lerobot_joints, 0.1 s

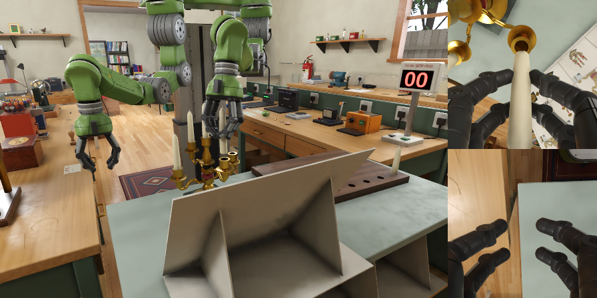R joints 47 -13 76 50 120 147 -16, 371 -509 1030, 0 0 -100, 0 100 0, 29, tips 18 -23 147, 18 22 147, -18 22 147, -18 -22 147. L joints -40 36 53 20 43 -117 -64, 555 -215 1120, 14 -19 -97, 81 59 0, 13, tips 19 13 147, 18 -16 147, -18 -7 143, -18 5 143. Torso joints 818. Base. Camera 1176 -513 1321, -85 42 -33, 45 89 -2
{"right_j1.pos": 46.8, "right_j2.pos": -13.3, "right_j3.pos": 75.8, "right_j4.pos": 49.9, "right_j5.pos": 120.3, "right_j6.pos": 147.3, "right_j7.pos": -16.5, "right_grip.pos": 23, "right_thumb_x.pos": 18.4, "right_thumb_y.pos": -22.8, "right_thumb_z.pos": 146.7, "right_index_x.pos": 18.4, "right_index_y.pos": 22.5, "right_index_z.pos": 146.6, "right_middle_x.pos": -18.4, "right_middle_y.pos": 22.5, "right_middle_z.pos": 146.6, "right_ring_x.pos": -18.4, "right_ring_y.pos": -22.4, "right_ring_z.pos": 146.6, "left_j1.pos": -39.6, "left_j2.pos": 35.8, "left_j3.pos": 52.6, "left_j4.pos": 20.1, "left_j5.pos": 42.7, "left_j6.pos": -117.3, "left_j7.pos": -64.3, "left_grip.pos": 10, "left_thumb_x.pos": 18.6, "left_thumb_y.pos": 12.9, "left_thumb_z.pos": 146.8, "left_index_x.pos": 18.4, "left_index_y.pos": -16.0, "left_index_z.pos": 146.5, "left_middle_x.pos": -18.4, "left_middle_y.pos": -6.8, "left_middle_z.pos": 143.4, "left_ring_x.pos": -18.4, "left_ring_y.pos": 5.4, "left_ring_z.pos": 143.2, "t1.pos": 817.6, "forward.pos": 0.0, "left.pos": 0.0, "turn_left.pos": 0.0}

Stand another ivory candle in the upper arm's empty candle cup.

{"right_j1.pos": 46.8, "right_j2.pos": -13.2, "right_j3.pos": 75.8, "right_j4.pos": 49.9, "right_j5.pos": 120.3, "right_j6.pos": 147.3, "right_j7.pos": -16.5, "right_grip.pos": 23, "right_thumb_x.pos": 18.4, "right_thumb_y.pos": -23.2, "right_thumb_z.pos": 146.1, "right_index_x.pos": 18.4, "right_index_y.pos": 22.6, "right_index_z.pos": 146.6, "right_middle_x.pos": -18.4, "right_middle_y.pos": 22.6, "right_middle_z.pos": 146.6, "right_ring_x.pos": -18.4, "right_ring_y.pos": -22.6, "right_ring_z.pos": 146.6, "left_j1.pos": -39.6, "left_j2.pos": 35.0, "left_j3.pos": 52.5, "left_j4.pos": 20.7, "left_j5.pos": 42.3, "left_j6.pos": -116.3, "left_j7.pos": -64.8, "left_grip.pos": 0, "left_thumb_x.pos": 18.6, "left_thumb_y.pos": 2.6, "left_thumb_z.pos": 142.3, "left_index_x.pos": 18.4, "left_index_y.pos": -0.6, "left_index_z.pos": 140.1, "left_middle_x.pos": -18.4, "left_middle_y.pos": -0.5, "left_middle_z.pos": 140.4, "left_ring_x.pos": -18.4, "left_ring_y.pos": -0.5, "left_ring_z.pos": 140.6, "t1.pos": 817.7, "forward.pos": -0.1, "left.pos": -0.1, "turn_left.pos": 0.0}
